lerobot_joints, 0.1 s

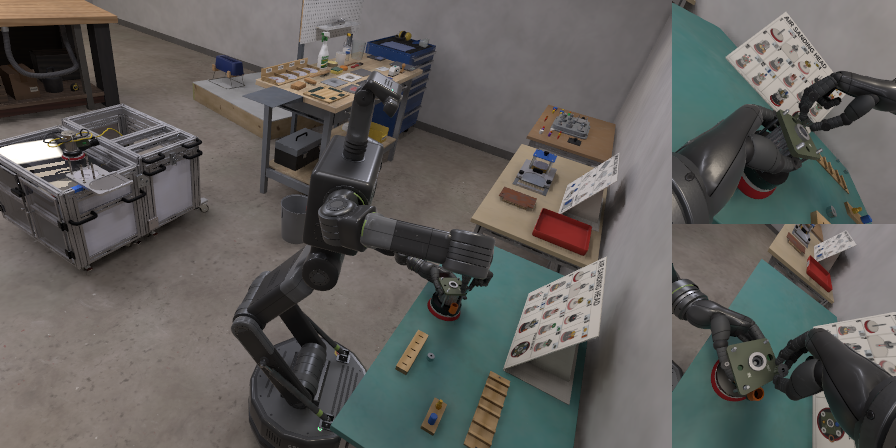R joints 108 24 -128 107 -105 22 -146, 430 -4 947, -1 0 -100, 49 87 0, 14, tips 15 32 124, 24 60 125, 6 61 125, -10 41 64, -21 39 58. L joints -15 10 -19 110 69 -14 21, 388 15 896, 33 -94 -9, -94 -33 1, 52, tips 19 -19 127, 25 -87 127, 2 -86 130, -13 -118 118, -30 -109 99. Torso joints 347. Base. Camera 105 -1127 1840, -9 82 -56, 97 21 14
{"right_j1.pos": 108.0, "right_j2.pos": 24.0, "right_j3.pos": -128.2, "right_j4.pos": 107.0, "right_j5.pos": -105.4, "right_j6.pos": 22.2, "right_j7.pos": -146.0, "right_grip.pos": 14, "right_thumb_x.pos": 15.2, "right_thumb_y.pos": 32.0, "right_thumb_z.pos": 123.6, "right_index_x.pos": 23.6, "right_index_y.pos": 60.4, "right_index_z.pos": 125.4, "right_middle_x.pos": 5.7, "right_middle_y.pos": 61.2, "right_middle_z.pos": 124.8, "right_ring_x.pos": -10.1, "right_ring_y.pos": 40.7, "right_ring_z.pos": 64.4, "right_little_x.pos": -21.2, "right_little_y.pos": 39.5, "right_little_z.pos": 58.4, "left_j1.pos": -15.5, "left_j2.pos": 9.7, "left_j3.pos": -18.8, "left_j4.pos": 109.9, "left_j5.pos": 69.4, "left_j6.pos": -14.2, "left_j7.pos": 21.1, "left_grip.pos": 55, "left_thumb_x.pos": 19.4, "left_thumb_y.pos": -19.4, "left_thumb_z.pos": 127.5, "left_index_x.pos": 24.9, "left_index_y.pos": -87.5, "left_index_z.pos": 127.5, "left_middle_x.pos": 2.0, "left_middle_y.pos": -86.2, "left_middle_z.pos": 130.0, "left_ring_x.pos": -13.5, "left_ring_y.pos": -117.9, "left_ring_z.pos": 117.6, "left_little_x.pos": -30.4, "left_little_y.pos": -108.9, "left_little_z.pos": 99.3, "t1.pos": 346.8, "forward.pos": 0.0, "left.pos": 0.0, "turn_left.pos": 0.0}

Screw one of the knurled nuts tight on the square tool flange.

{"right_j1.pos": 106.4, "right_j2.pos": 25.3, "right_j3.pos": -125.4, "right_j4.pos": 108.7, "right_j5.pos": -112.4, "right_j6.pos": 26.7, "right_j7.pos": -137.4, "right_grip.pos": 0, "right_thumb_x.pos": 16.9, "right_thumb_y.pos": 48.8, "right_thumb_z.pos": 118.0, "right_index_x.pos": 22.1, "right_index_y.pos": 51.1, "right_index_z.pos": 121.8, "right_middle_x.pos": 6.2, "right_middle_y.pos": 53.4, "right_middle_z.pos": 121.3, "right_ring_x.pos": -10.1, "right_ring_y.pos": 40.7, "right_ring_z.pos": 61.4, "right_little_x.pos": -20.5, "right_little_y.pos": 39.9, "right_little_z.pos": 56.4, "left_j1.pos": -15.6, "left_j2.pos": 9.2, "left_j3.pos": -18.4, "left_j4.pos": 110.2, "left_j5.pos": 68.6, "left_j6.pos": -14.7, "left_j7.pos": 21.4, "left_grip.pos": 39, "left_thumb_x.pos": 20.3, "left_thumb_y.pos": -50.3, "left_thumb_z.pos": 121.4, "left_index_x.pos": 24.2, "left_index_y.pos": -71.8, "left_index_z.pos": 127.7, "left_middle_x.pos": 2.6, "left_middle_y.pos": -73.7, "left_middle_z.pos": 128.8, "left_ring_x.pos": -13.5, "left_ring_y.pos": -117.4, "left_ring_z.pos": 118.0, "left_little_x.pos": -31.1, "left_little_y.pos": -110.4, "left_little_z.pos": 98.2, "t1.pos": 345.2, "forward.pos": 0.1, "left.pos": 0.0, "turn_left.pos": 0.0}
